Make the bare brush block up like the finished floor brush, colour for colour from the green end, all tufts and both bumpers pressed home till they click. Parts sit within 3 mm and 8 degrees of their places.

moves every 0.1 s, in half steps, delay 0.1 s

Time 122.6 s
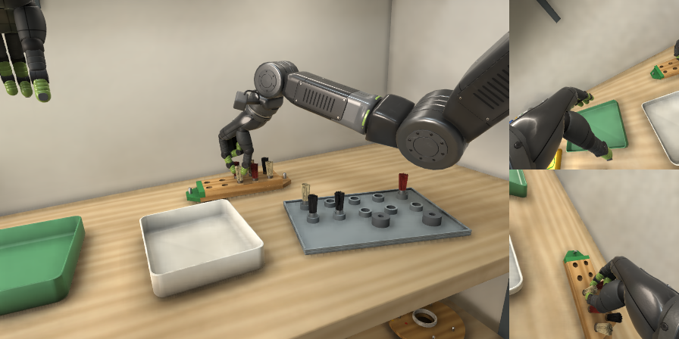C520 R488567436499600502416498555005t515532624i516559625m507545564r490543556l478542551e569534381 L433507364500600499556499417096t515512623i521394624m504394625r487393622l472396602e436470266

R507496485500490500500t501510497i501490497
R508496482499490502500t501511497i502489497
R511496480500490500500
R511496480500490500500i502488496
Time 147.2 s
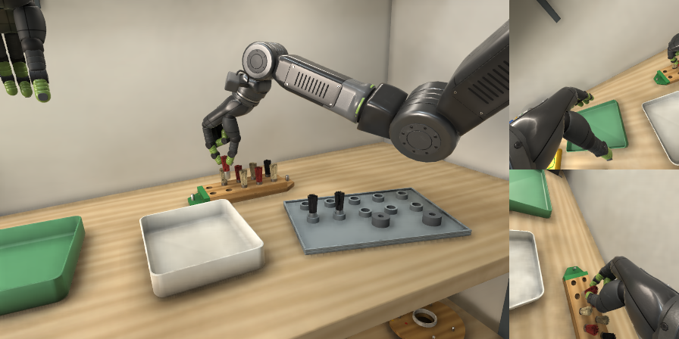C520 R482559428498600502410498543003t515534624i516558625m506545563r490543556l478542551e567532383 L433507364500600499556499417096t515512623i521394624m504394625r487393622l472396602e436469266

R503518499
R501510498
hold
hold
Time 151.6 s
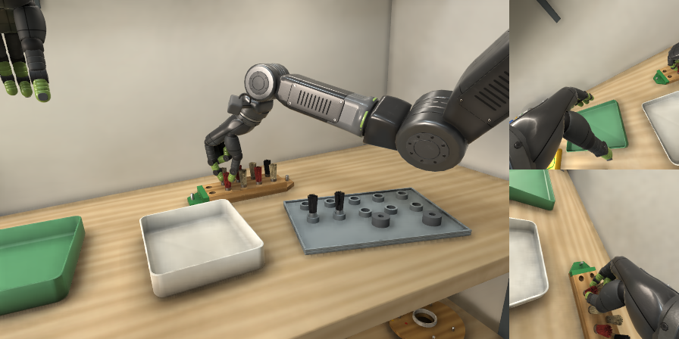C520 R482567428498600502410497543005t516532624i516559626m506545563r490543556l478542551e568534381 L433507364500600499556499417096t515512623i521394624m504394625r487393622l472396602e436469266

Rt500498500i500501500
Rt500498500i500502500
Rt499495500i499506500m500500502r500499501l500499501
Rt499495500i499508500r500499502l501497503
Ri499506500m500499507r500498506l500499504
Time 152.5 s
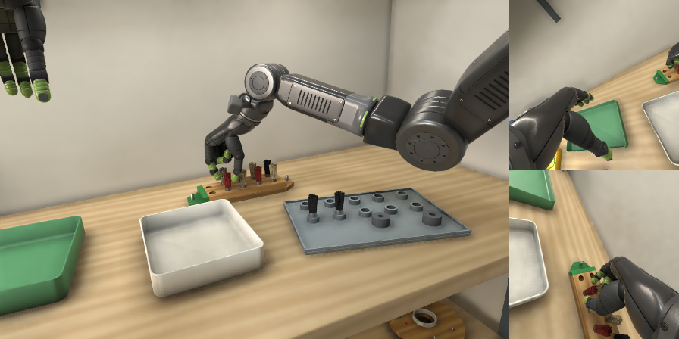C520 R482567428498600502410498543015t515526624i515569626m506542570r490540565l479539558e568534381 L433507364500600499556499417096t515512623i521394624m504394625r487393622l472396602e436469266

Rm500500502r500500501
R501498498m500501502r500500501l500500501
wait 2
R501494498m500501501
R503490499
R503484499
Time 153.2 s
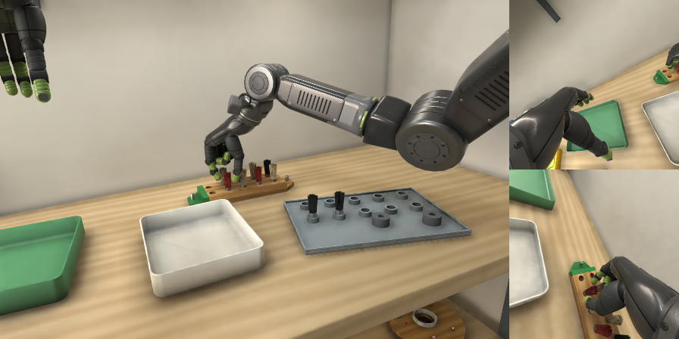C520 R482567428498600502410498543015t515526624i515568626m507543573r490540566l479539559e568534381 L433507364500600499556499417096t515512623i521394624m504394625r487393622l472396602e436469266

R503478499
R503468499
R504460499
R512456495
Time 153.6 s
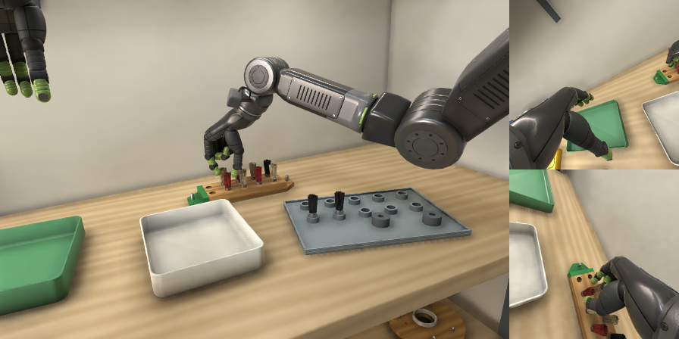C520 R482563428498600502410497543015t515526624i515568626m507544574r490540566l479539559e568533382 L433507364500600499556499417096t515512623i521394624m504394625r487393622l472396602e436469266

R525456487
R540468475
R553480467t500499500i500501500
R563492462
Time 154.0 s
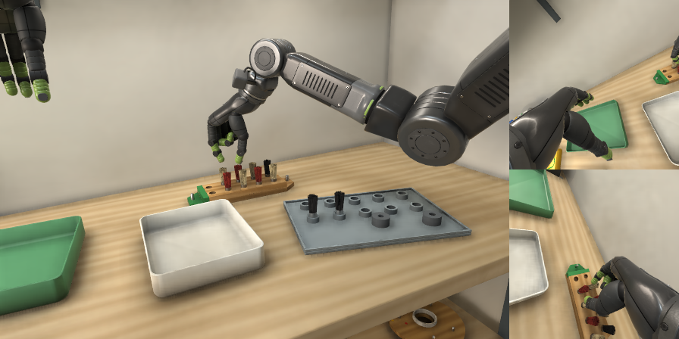C520 R487556425498600502410497543016t515526624i515568626m507544574r490540566l479539559e573535382 L433507364500600499556499417096t515512623i521394624m504394625r487393622l472396602e436469266

R570496460500502500500t500498500i500502500
R575500457498504499500
R577502456498506499500t500498500i500502500
R577500456
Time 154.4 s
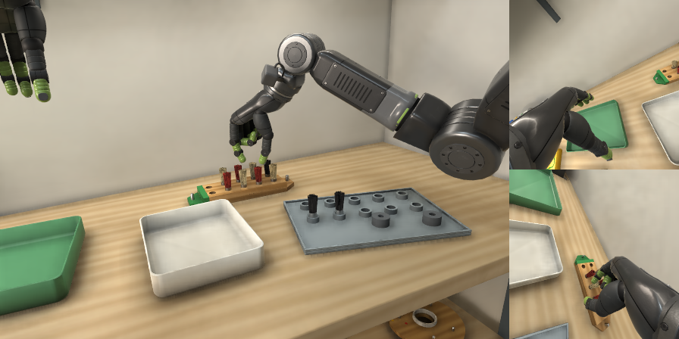C520 R501555417498600502410497544018t515524624i515570626m507544574r490540566l479539559e586540379 L433507364500600499556499417096t515512623i521394624m504394625r487393622l472396602e436469266

R578498454501504498500t500498500i500502500
R581496453499504497500
R583496451499504497500t500498500i500502500
R585498452498504499500e575514463
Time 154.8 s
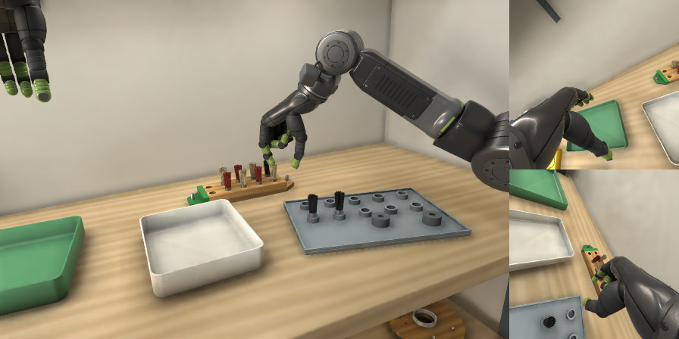C520 R516555408498600503412497547021t515522624i515572626m507544574r490540566l479539559e601544374 L433507364500600499556499417096t515512623i521394624m504394625r487393622l472396602e436470266

R585498452500504500500t501498500i500502500
R585498452500506500500
R581498453t500498500i500502500
R578498454499504497500
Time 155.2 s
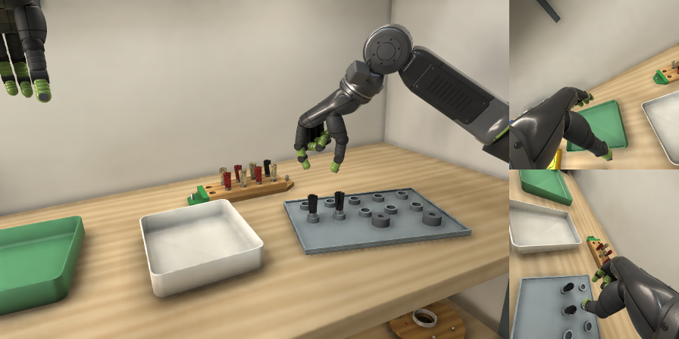C520 R532555399498600503413497550024t515520624i515574626m506544574r490540566l479539559e617545365 L433507364500600499556499417096t515512623i521394624m504394625r487393622l472396602e436470266

R578500454499504497500
R572508458e569496438
R565520462
R547538471
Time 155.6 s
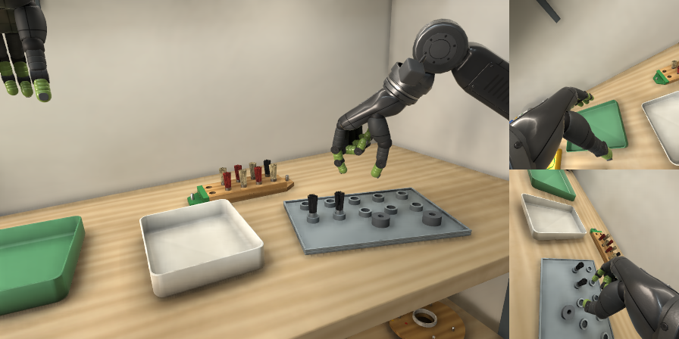C520 R547556391499600503414498552026t515519624i515575626m506544574r490540566l479539559e630544353 L433507364500600499556499417096t515512623i521394624m504394625r487393622l472396602e436470267

R529550482
R513558492
R503556497500500500500
R498550499
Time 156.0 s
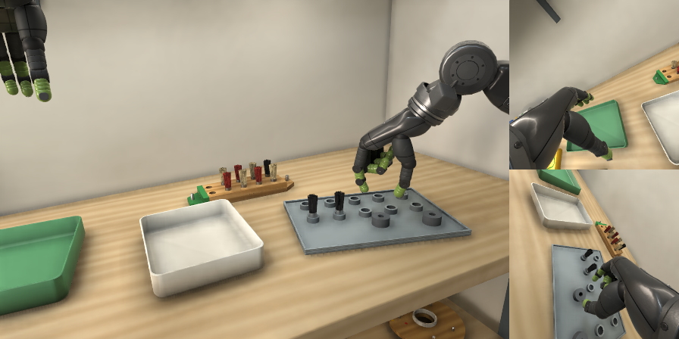C520 R552566388499600502414498552026t515519624i515575626m506544574r490540566l479539559e636544343 L433507364500600499556499417096t515512623i521394624m504394625r487393622l472396602e436470267

R498540499
R498532499
R501526498
R501518498
